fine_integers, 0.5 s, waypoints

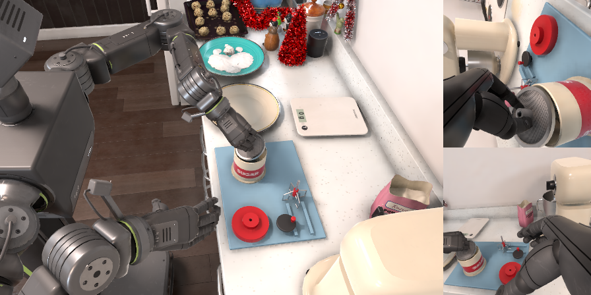R 382 -174 284, 6 76 -65, 100 -5 4, 81, tips 13 -10 103, 18 89 104, 3 90 105, -11 90 102, -24 88 86. L 516 92 126, 58 24 -78, -35 93 2, 4, tips 14 -26 105, 13 -49 105, 6 -37 55, -9 -35 49, -18 -35 44. Base. Camera 439 -471 784, 1 64 -77, 100 -1 0
38151,-17441,28430,-17573,-16959,-8428,8060,1256,-1031,10330,1774,8902,10426,331,8952,10525,-1055,8994,10216,-2365,8788,8574,51596,9249,12601,-4353,24300,1842,410,1449,-2642,10453,1321,-4920,10530,561,-3704,5467,-875,-3507,4856,-1836,-3486,4431,0,0,0

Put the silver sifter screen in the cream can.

38148,-17440,28438,-17576,-16966,-8434,8060,1253,-1026,10332,1776,8898,10428,330,8947,10526,-1056,8989,10218,-2365,8784,8576,51612,9231,11104,-4366,24305,1836,0,1437,-3342,10254,1418,-4299,10360,554,-3697,5491,-894,-3526,4839,-1787,-3436,4477,-1,8,1
